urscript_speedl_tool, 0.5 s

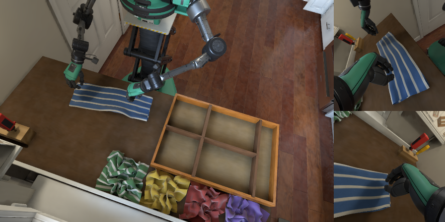R -404 926 638, 1 100 0, -53 0 -85, 8, tips 15 36 124, 21 58 125, 4 58 125, -13 59 121, -28 61 109. L -97 926 582, 0 100 0, 98 0 -21, 8, tips 15 -36 124, 21 -58 125, 4 -59 125, -13 -59 122, -28 -61 109. Base. Camera 1764, 6 88 47, 100 -7 0

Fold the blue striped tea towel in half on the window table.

speedl(in_tool([-0.001, 0.002, 0.107, 0.01, -0.01, 0.00]), a=5) # right
rq_move(235) # right
set_thumb([0.000, 0.000, 0.000]) # right
set_index([0.000, 0.000, 0.000]) # right
set_middle([0.000, 0.000, 0.000]) # right
set_ring([0.000, 0.000, 0.000]) # right
set_little([0.000, 0.000, 0.000]) # right
speedl(in_tool([0.001, 0.001, 0.107, 0.00, 0.02, 0.00]), a=5) # left
rq_move(235) # left
set_thumb([0.000, 0.000, 0.000]) # left
set_index([0.000, 0.000, 0.000]) # left
set_middle([0.000, 0.000, 0.000]) # left
set_ring([0.000, 0.000, 0.000]) # left
set_little([0.000, 0.000, 0.000]) # left
set_base([0.000, 0.000, 0.000])
